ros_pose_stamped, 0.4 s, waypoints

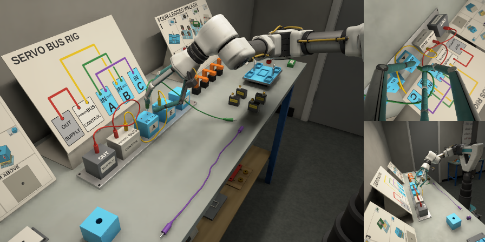R 668 44 147, 63 27 -73, 73 12 68, 21, tips 0 -36 200, 4 -3 194, -9 6 197. Base. Camera 215 673 610, 39 -72 -57, -88 -47 -1
pose: {position: {x: 0.6685, y: 0.0442, z: 0.1468}, orientation: {x: 0.577, y: 0.728, z: 0.327, w: 0.175}}
gripper: {position: 0.0210}
thumb: {thumb_x: 0.0000, thumb_y: -0.0355, thumb_z: 0.1997}
index: {index_x: 0.0037, index_y: -0.0029, index_z: 0.1938}
middle: {middle_x: -0.0086, middle_y: 0.0059, middle_z: 0.1965}
base: {forward: 0.0000, left: 0.0000, turn_left: 0.000}

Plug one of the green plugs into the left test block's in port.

pose: {position: {x: 0.6957, y: 0.0339, z: 0.1257}, orientation: {x: 0.541, y: 0.752, z: 0.311, w: 0.210}}
gripper: {position: 0.0061}
thumb: {thumb_x: 0.0000, thumb_y: -0.0356, thumb_z: 0.1996}
index: {index_x: -0.0035, index_y: -0.0014, index_z: 0.1918}
middle: {middle_x: -0.0005, middle_y: 0.0023, middle_z: 0.1933}
base: {forward: 0.0000, left: -0.0002, turn_left: 0.000}
